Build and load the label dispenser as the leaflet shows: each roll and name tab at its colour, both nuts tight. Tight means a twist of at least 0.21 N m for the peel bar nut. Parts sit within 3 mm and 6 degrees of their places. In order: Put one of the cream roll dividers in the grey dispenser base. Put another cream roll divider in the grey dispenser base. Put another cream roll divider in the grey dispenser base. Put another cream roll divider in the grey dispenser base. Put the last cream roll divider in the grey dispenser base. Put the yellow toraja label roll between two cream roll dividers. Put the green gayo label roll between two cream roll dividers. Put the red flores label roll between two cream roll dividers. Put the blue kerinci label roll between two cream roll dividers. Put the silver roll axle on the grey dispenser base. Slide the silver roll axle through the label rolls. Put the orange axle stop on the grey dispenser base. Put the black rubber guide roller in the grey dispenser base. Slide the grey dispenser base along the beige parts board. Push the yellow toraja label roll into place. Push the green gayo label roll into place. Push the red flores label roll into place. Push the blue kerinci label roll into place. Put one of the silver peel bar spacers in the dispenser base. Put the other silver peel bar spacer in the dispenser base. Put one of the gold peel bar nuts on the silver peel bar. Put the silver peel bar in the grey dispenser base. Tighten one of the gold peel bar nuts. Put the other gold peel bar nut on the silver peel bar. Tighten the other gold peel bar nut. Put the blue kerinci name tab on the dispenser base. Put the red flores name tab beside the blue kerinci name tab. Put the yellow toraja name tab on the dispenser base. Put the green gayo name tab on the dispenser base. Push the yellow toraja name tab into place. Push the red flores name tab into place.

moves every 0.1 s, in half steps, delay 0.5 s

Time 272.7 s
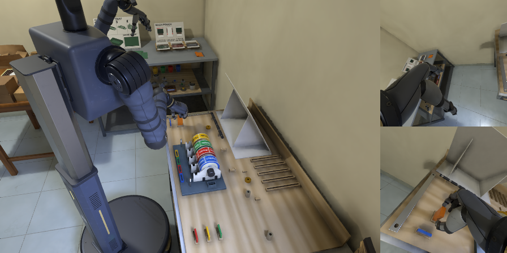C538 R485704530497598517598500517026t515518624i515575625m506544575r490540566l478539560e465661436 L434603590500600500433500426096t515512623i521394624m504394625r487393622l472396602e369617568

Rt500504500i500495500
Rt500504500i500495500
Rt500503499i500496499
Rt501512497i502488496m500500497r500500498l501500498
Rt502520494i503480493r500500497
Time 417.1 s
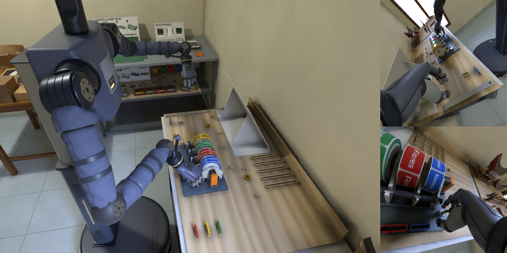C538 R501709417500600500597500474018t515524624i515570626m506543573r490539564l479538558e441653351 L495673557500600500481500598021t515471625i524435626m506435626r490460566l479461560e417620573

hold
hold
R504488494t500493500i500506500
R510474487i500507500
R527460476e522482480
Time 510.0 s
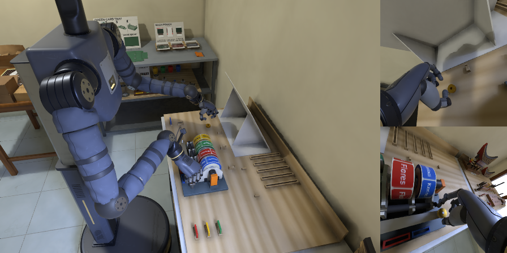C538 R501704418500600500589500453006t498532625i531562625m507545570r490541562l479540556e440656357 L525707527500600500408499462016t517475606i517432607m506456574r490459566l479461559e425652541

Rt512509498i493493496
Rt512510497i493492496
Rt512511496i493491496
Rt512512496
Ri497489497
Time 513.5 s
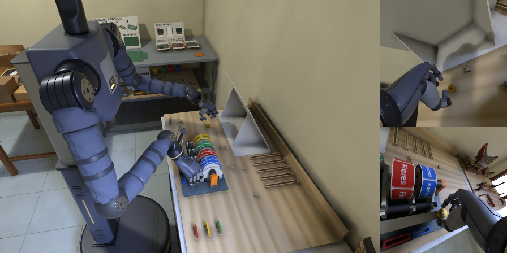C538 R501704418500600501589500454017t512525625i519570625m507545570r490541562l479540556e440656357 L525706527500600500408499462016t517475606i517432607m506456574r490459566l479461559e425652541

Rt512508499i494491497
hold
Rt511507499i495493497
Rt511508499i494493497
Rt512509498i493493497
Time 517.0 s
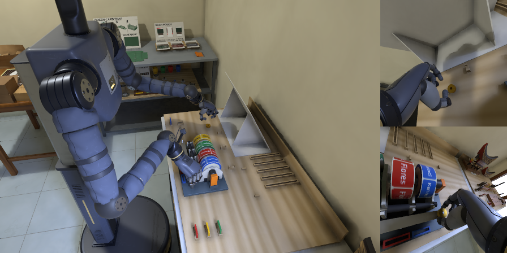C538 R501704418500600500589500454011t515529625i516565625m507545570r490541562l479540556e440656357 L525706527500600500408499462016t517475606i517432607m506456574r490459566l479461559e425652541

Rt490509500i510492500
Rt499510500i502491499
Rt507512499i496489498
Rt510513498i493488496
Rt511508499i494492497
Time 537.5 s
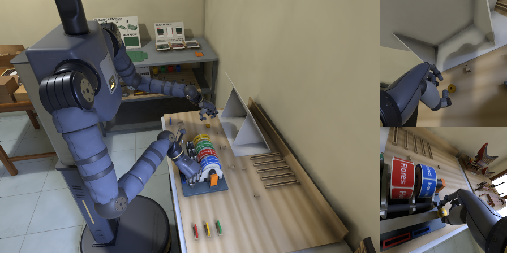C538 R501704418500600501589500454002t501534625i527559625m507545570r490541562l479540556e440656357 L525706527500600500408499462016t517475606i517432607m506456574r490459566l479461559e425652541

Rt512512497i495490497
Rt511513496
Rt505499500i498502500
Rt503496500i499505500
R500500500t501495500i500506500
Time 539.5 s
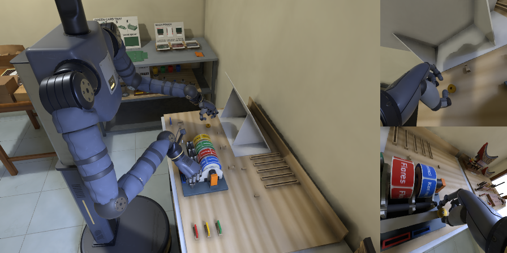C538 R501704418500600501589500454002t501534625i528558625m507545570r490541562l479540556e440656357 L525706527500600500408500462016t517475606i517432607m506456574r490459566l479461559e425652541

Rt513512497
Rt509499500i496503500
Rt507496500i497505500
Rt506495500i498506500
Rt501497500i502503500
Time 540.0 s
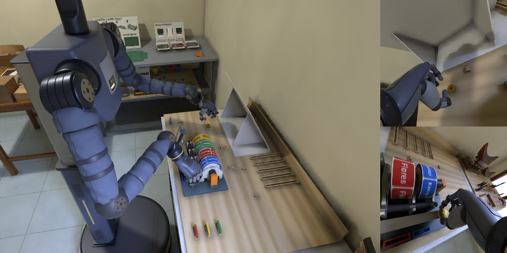C538 R501704418500600501589500454008t505530624i520562625m507545570r490541562l479540556e440656357 L525706527500600500408499462016t517475606i517432607m506456574r490459566l479461559e425652541

Rt493500500i508501500
Rt486504500i513496500
Rt485508500i514493500
Rt491509500i508492500
Rt501510500i501491499
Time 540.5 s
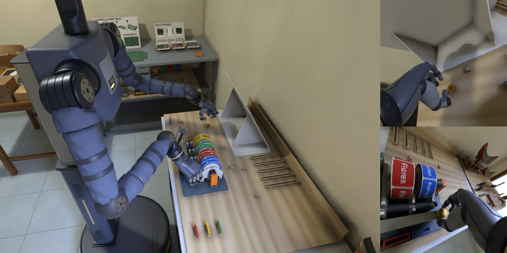C538 R501704418500600500589500454017t514525624i515569625m507545570r490541562l479540556e440656357 L525706527500600500408500462016t517475606i517432607m506456574r490459566l479461559e425652541

Rt508512499i494488497
Rt510513498i493488496
Rt511508499i494492497
Rt512508499
Ri495492497
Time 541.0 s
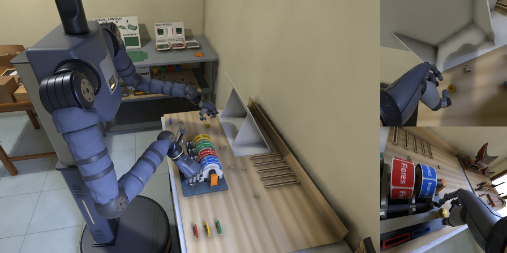C538 R501704418500600500589500454007t498531625i531562626m507545570r490541562l479540556e440656357 L525706527500600500408499462016t517475606i517432607m506456574r490459566l479461559e425652541

Rt512509498i495492497
Rt512510497i493492496
Rt513510497i493492496
Rt513511497i494491497
Ri496490497
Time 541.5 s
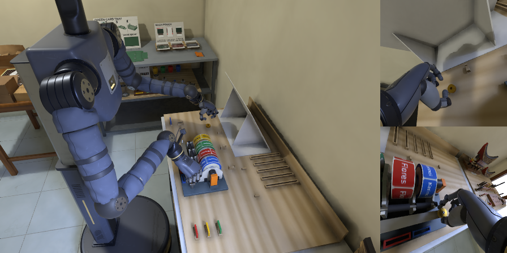C538 R501704418500600501589500454005t502532625i527560625m507545570r490541562l479540556e440656357 L525706527500600500408499462016t517475606i517432607m506456574r490459566l479461559e425652541

Rt512513497
Rt507498500i497503500
Rt507495500i498506500
Rt504496500i499506500
Rt497498500i505503500
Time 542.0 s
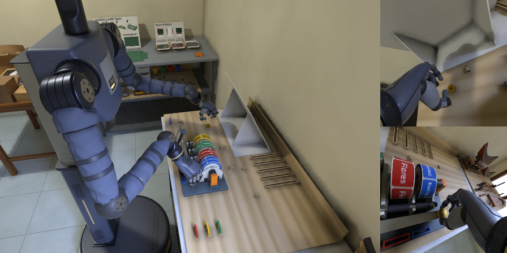C538 R501704418500600501589500454009t507529625i519563625m507545570r490541562l479540556e440656357 L525706527500600500408499462016t517475606i517432607m506456574r490459566l479461559e425652541

Rt489502500i512498500
Rt485506500i514494500
Rt488509500i511492500
Rt496510500i503492499
Rt506512499i497489498
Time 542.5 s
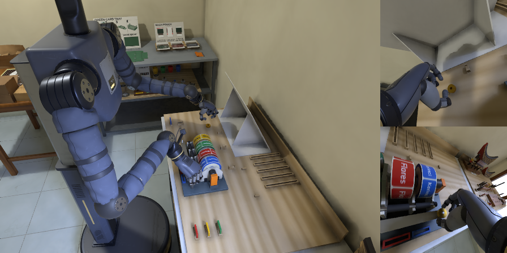C538 R501704418500600501589500454017t514525625i516570625m507545570r490541562l479540556e440656357 L525706527500600500408499462016t517475606i517432607m506456574r490459566l479461559e425652541

Rt510513499i493487497
Rt512508500i495491498
Ri495492497
Rt512507499i494492497
Rt513508498i494493496
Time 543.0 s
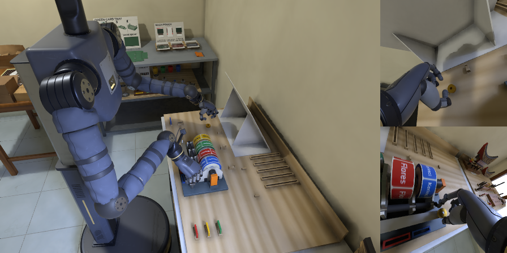C538 R501704418500600500589500454005t498533625i531561625m507545570r490541562l479540556e440656357 L525706527500600500408499462016t517475606i517432607m506456574r490459566l479461559e425652541

Rt512509497i494493496
Rt512510497i494492496
Rt512511497i494491497
Rt512512497i495491497
Ri496490497
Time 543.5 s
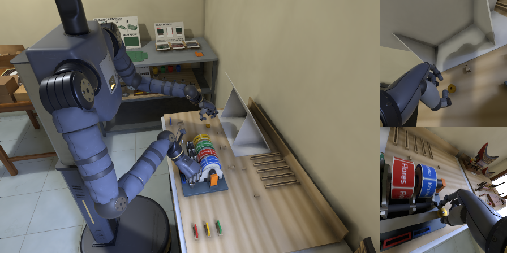C538 R501704418500600501589500454005t503532625i527560626m507545570r490541562l479540556e440656357 L525706527500600500408499462016t517475606i517432607m506456574r490459566l479461559e425652541

Rt507499500i496503500
Rt507496500i497506500
Rt506495500i499506500
Rt499498500i503503500
Rt491501500i509500500
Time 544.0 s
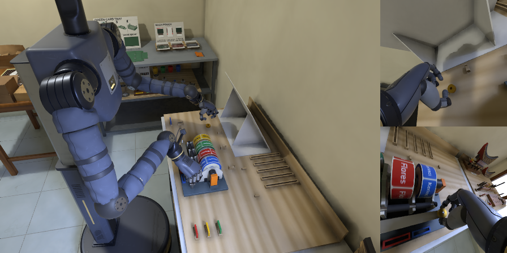C538 R501704418500600501589500454010t508529625i518563625m507545570r490541562l479540556e440656357 L525706527500600500408499462016t517475606i517432607m506456574r490459566l479461559e425652541

Rt485505500i513495500
Rt486508500i513493500
Rt493509499i507492499
Rt502511499i499490498
Rt509512499i494488497
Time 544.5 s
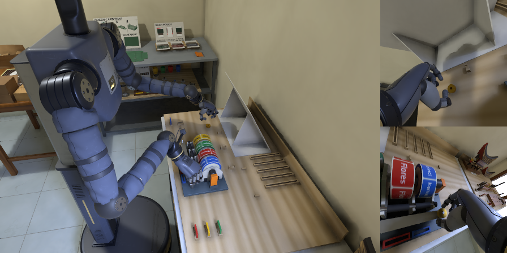C538 R501704418500600501589500454018t513524625i517570625m507545570r490541562l479540556e440656357 L525706527500600500408499462016t517475606i517432607m506456574r490459566l479461559e425652541

Rt510512499i493488497
Rt512508500i495492498
Ri495493497
Rt513508499i495493497
Rt512509497i494493496
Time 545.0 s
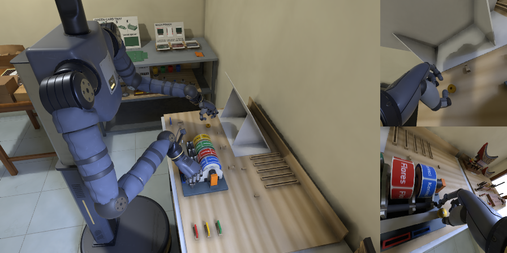C538 R501704418500600500589500453003t499534624i530559624m507545570r490541562l479540556e440656357 L525706527500600500408499462016t517475606i517432607m506456574r490459566l479461559e425652541

Rt512510497i493492497
Rt512510497i493492497
R500500500t512511497i494491497
Rt512512497
Ri498490497
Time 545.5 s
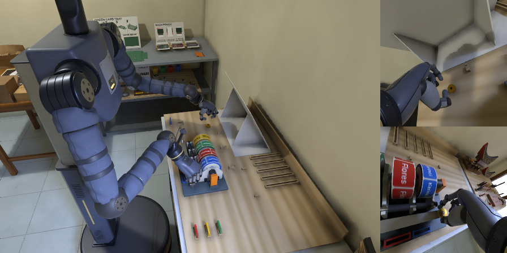C538 R501704418500600501589500454006t504532625i526560625m507545570r490541562l479540556e440656358 L525706527500600500408499462016t517475606i517432607m506456574r490459566l479461559e425652541

Rt507497500i497504500
Rt507495500i498507500
Rt504496500i500506500
Rt495499500i507502500
Rt487503500i512497500
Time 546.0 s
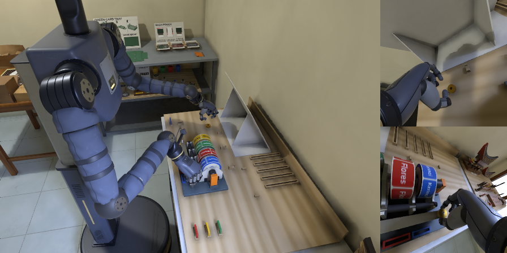C538 R501704418500600501589500454010t508529625i517563625m507545570r490541562l479540556e440656357 L525706527500600500408499462016t517475606i517432607m506456574r490459566l479461559e425652541

Rt485507500i514493500
Rt490508500i510492500
Rt498510500i502491499
Rt507512499i496489497
Rt511513498i493487496
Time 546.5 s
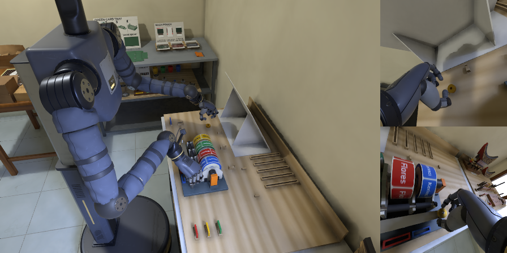C538 R501704418500600501589500454018t510524625i520570625m507545570r490541562l479540556e440656357 L525706527500600500408499462016t517475606i517432607m506456574r490459566l479461559e425652541

Rt511509500i494492498
Rt511507499
Rt512508499i494493497
Rt512509498i494493497
Rt512510497i494493496
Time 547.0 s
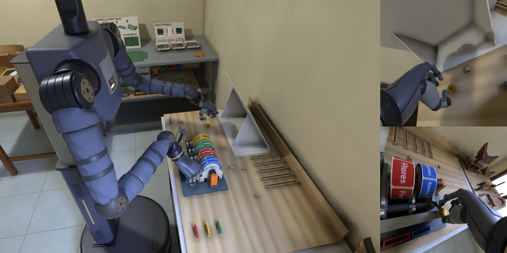C538 R501704418500600500589500453002t500534625i530559625m507545570r490541562l479540556e440656357 L525706527500600500408499462016t517475606i517432607m506456574r490459566l479461559e425652541

Ri494492496
Rt512511496i495491496
Rt512512497i495490497
hold
Rt507498500i496503500
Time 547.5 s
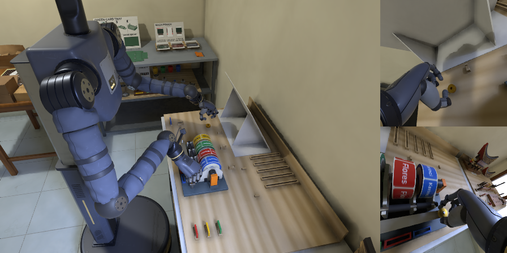C538 R501704418500600501589500454007t505531625i524561625m507545570r490541562l479540556e440656358 L525707527500600500408499462016t517475606i517432607m506456574r490459566l479461559e425652541

Rt507495500i498506500
Rt505496500i499506500
Rt498498500i505503500
Rt490502500i511499500
Rt485506500i514494500
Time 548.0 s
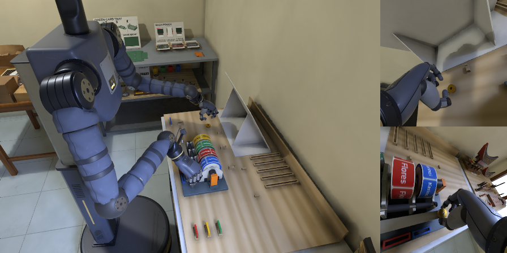C538 R501704418500600500589500454010t509529625i516564625m507545570r490541562l479540556e440656357 L525706527500600500408499462016t517475606i517432607m506456574r490459566l479461559e425652541

Rt486508500i512493500
Rt494509500i505492500
Rt504511499i498490498
Rt510513499i493487497
Rt512509499i494490497
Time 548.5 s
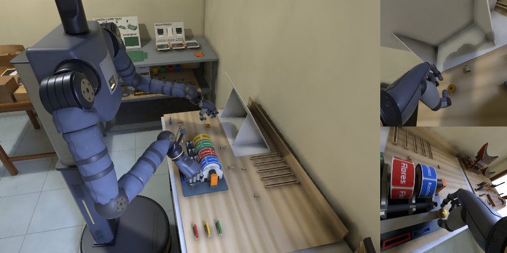C538 R501704418500600500589500454017t508525625i523569625m507545570r490541562l479540556e440656357 L525706527500600500408499462016t517475606i517432607m506456574r490459566l479461559e425652541

hold
Rt512507499i495493497
Rt513508499i494493497
Rt513509498i493493496
Rt512510497i493492496
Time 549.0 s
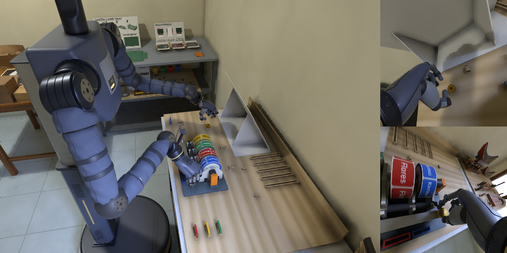C538 R501704418500600501589500454002t500535625i529559625m507545570r490541562l479540556e440656357 L525706527500600500408500462016t517475606i517432607m506456574r490459566l479461559e425652541

Rt512511496i493491496
Rt512512497i495491497
Rt512512497i496490497
Rt508499500i497503500
Rt507497500i498505500
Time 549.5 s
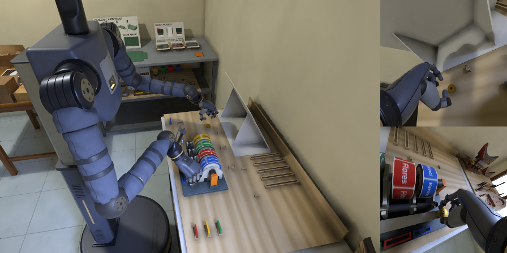C538 R501704418500600501589500454007t505531625i524562625m507545570r490541562l479540556e440656358 L525707527500600500408499462016t517475606i517432607m506456574r490459566l479461559e425652541

Rt506496500i499506500
Rt500497500i502504500
Rt492500500i508501500
Rt486504500i513496500
Rt485508500i514493500
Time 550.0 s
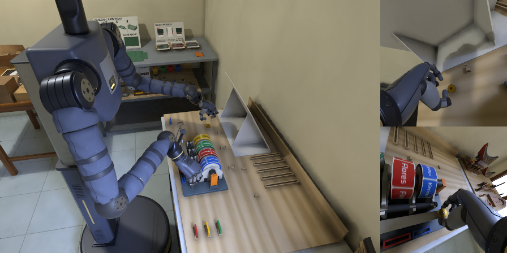C538 R501704418500600500589500454013t511527625i516566625m507545570r490541562l479540556e440656357 L525706527500600500408499462016t517475606i517432607m506456574r490459566l479461559e425652541

Rt491508500i508492500
Rt500510500i500490499
Rt508513499i494488497
Rt511513498i493487496
Rt512508499i495492497
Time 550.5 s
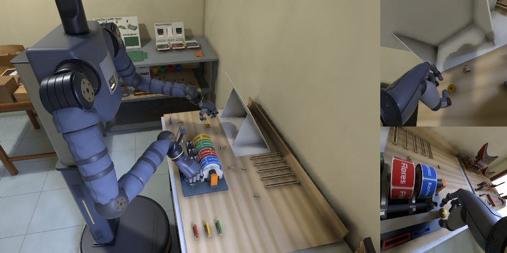C538 R501704418500600500589500454015t504526625i526568625m507545570r490541562l479540556e440656357 L525706527500600500408499462016t517475606i517432607m506456574r490459566l479461559e425652541

Ri495492497
Rt512507499i494493497
Rt512509498i494493497
Rt512510497i494493496
Rt512511497i494492497
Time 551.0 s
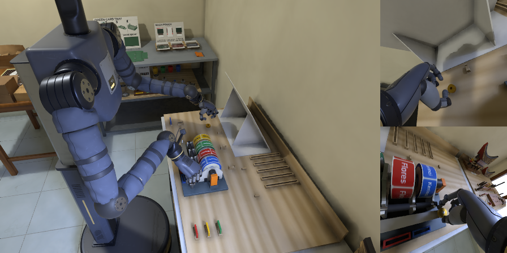C538 R501704418500600501589500454002t500535625i528559625m507545570r490541562l479540556e440656357 L525706527500600500408499462016t517475606i517432607m506456574r490459566l479461559e425652541

Rt512511497i494491497
Rt512512497
Ri497490497
Rt507498500i497503500
Rt507495500i498506500
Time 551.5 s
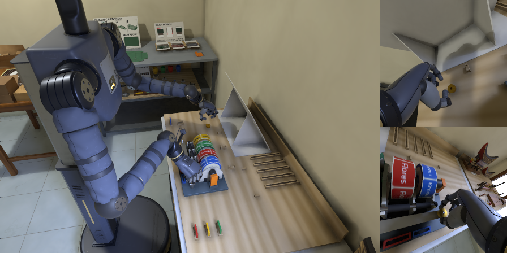C538 R501704418500600500589500454008t506530625i523562625m507545570r490541562l479540556e440656357 L525706527500600500408499462016t517475606i517432607m506456574r490459566l479461559e425652541

Rt504496500
Rt496498500i505503500
Rt488502500i511498500
Rt485506500i515494500
Rt489509500i512492500
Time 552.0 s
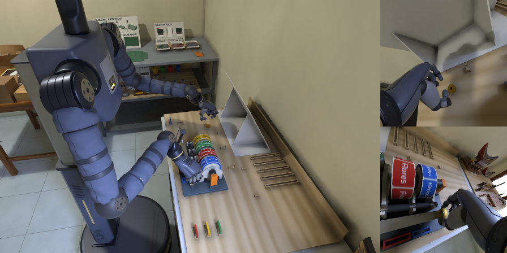C538 R501704418500600500589500454013t511527625i516566625m507545570r490541562l479540556e440656357 L525706527500600500408499462016t517475606i517432607m506456574r490459566l479461559e425652541

Rt497510499i504492499
Rt505512499i496489498
Rt510513499i493487497
Rt511508500i494491498
Rt512508499
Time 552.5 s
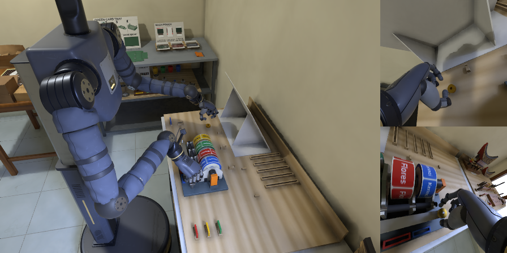C538 R501704418500600500589500454013t501527625i529566626m507545570r490541562l479540556e440656357 L525706527500600500408499462016t517475606i517432607m506456574r490459566l479461559e425652541

Rt512508499i494493497
Rt512509498i494493496
Rt511510497i493493496
Rt512510497i494492496
Rt512511497i494491497
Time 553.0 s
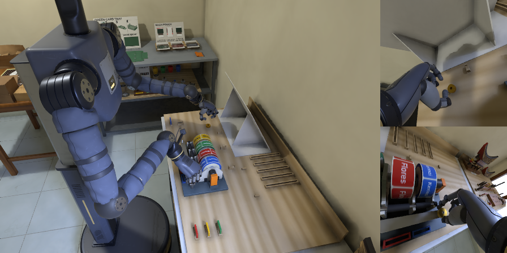C538 R501704418500600501589500454003t500534625i528559625m507545570r490541562l479540556e440656357 L525706527500600500408499462016t517475606i517432607m506456574r490459566l479461559e425652541

R500500500t512512497i495491497
Rt512513497
Rt508499500i497503500
Rt507496500i498505500
Rt505496500i499506500
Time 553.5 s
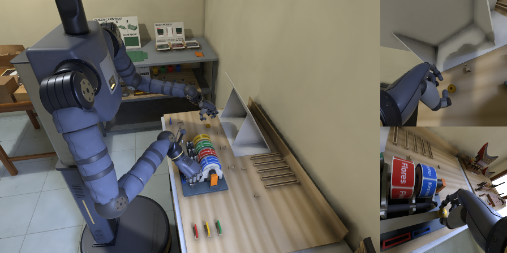C538 R501704418500600500589500454008t507530625i521562625m507545570r490541562l479540556e440656357 L525706527500600500408499462016t517475606i517432607m506456574r490459566l479461559e425652541

Rt499498500i503503500
Rt491501500i509500500
Rt486505500i514495500
Rt486508500i513493500
Rt493508500i507492500
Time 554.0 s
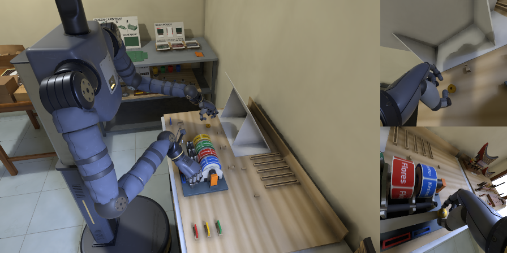C538 R501704418500600500589500454015t514525625i515568625m507545570r490541562l479540556e440656357 L525706527500600500408499462016t517475606i517432607m506456574r490459566l479461559e425652541

Rt502510499i499490498
Rt509513499i494488497
Rt510513498i493488496
Rt511508500i495492498
Rt512507499i495493497
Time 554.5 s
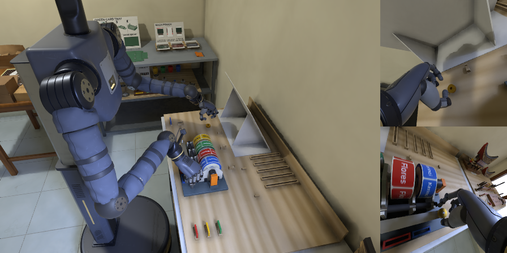C538 R501704418500600500589500454010t499529625i531564625m507545570r490541562l479540556e440656358 L525706527500600500408499462016t517475606i517432607m506456574r490459566l479461559e425652541

Rt513508499i494493497
Rt513509498i494493497
Rt511510497i493493497
Rt512511496i494492496
Rt512512496i494491496
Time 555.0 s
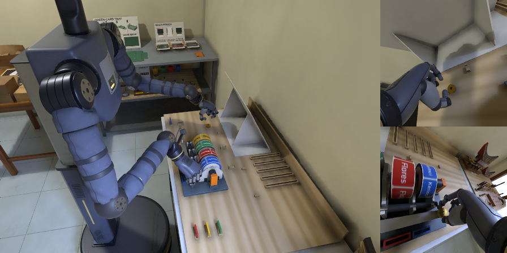C538 R501704418500600501589500454003t500534625i528558625m507545570r490541562l479540556e440656358 L525706527500600500408499462016t517475606i517432607m506456574r490459566l479461559e425652541

Rt512513497i496490497
Rt511513497i497490497
Rt506498500i497504500
Rt506495500i499506500
Rt504496500i501506500
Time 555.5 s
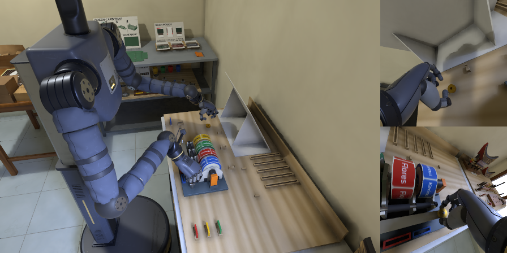C538 R501705418500600501589500454009t508529625i520563625m507545570r490541562l479540556e440656358 L525706527500600500408499462016t517475606i517432607m506456574r490459566l479461559e425652541

Rt496499500i507502500
Rt487503500i512497500
Rt485507500i514493500
Rt490508500i510492500
Rt499510500i502491499
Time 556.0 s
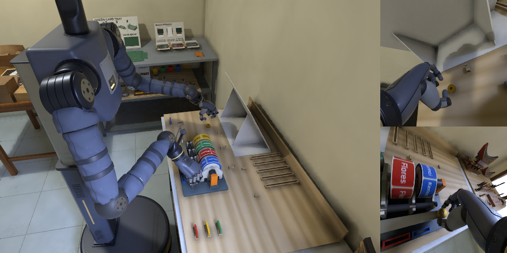C538 R501704418500600500589500454016t514525625i515568625m507545570r490541562l479540556e440656357 L525706527500600500408499462016t517475606i517432607m506456574r490459566l479461559e425652541

Rt506512499i495489497
Rt510513498i493487496
Rt511509500i494492498
Rt512508500
Rt512508499i494493497
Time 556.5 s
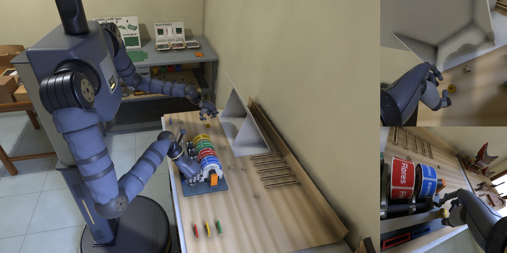C538 R501704418500600500589500454008t498531625i532563625m507545570r490541562l479540556e440656358 L525706527500600500408499462016t517475606i517432607m506456574r490459566l479461559e425652541

Rt511509498
Rt511510497i494493497
Rt512511496i494492496
Rt512511496i493492496
Rt512512496
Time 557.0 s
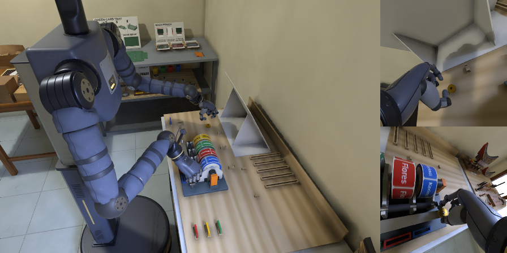C538 R501704418500600501589500454005t503532626i527559625m507545570r490541562l479540556e440656358 L525706527500600500408499462016t517475606i517432607m506456574r490459566l479461559e425652541

Ri497490497
Rt506499500i497503500
Rt506496500i498506500
Rt505496500i499506500
Rt498498500i504503500
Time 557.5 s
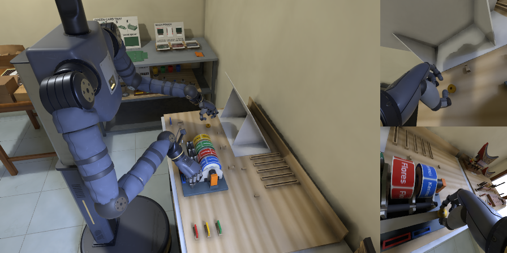C538 R501705418500600501589500454010t508529624i519563625m507545570r490541562l479540556e440656357 L525706527500600500408499462016t517475606i517432607m506456574r490459566l479461559e425652541

Rt490501500i510499500
Rt485506500i514495500
Rt487508500i513493500
Rt495509500i506492500
Rt504511500i498490499
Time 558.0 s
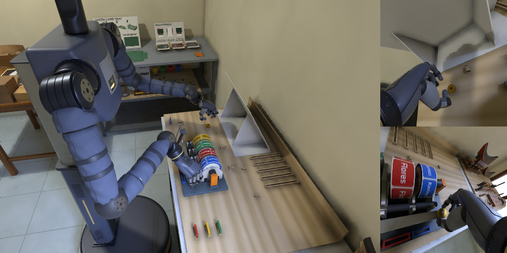C538 R501704418500600501589500454017t514524624i516569625m507545570r490541562l479540556e440656357 L525706527500600500408500462016t517475606i517432607m506456574r490459566l479461559e425652541

Rt510513499i493487497
Rt512509500i493490497
hold
Rt512508499i495493497
Rt512509498i495493497
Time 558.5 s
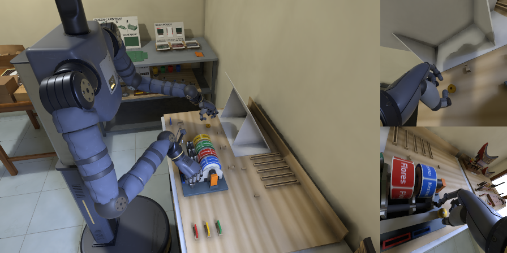C538 R501704418500600500589500453006t498532625i532562625m507545570r490541562l479540556e440656358 L525706527500600500408499462016t517475606i517432607m506456574r490459566l479461559e425652541

Rt511510497i494493497
Rt511510497i493493497
Rt512511496i493492496
Rt512512496i494491496
Rt511513496
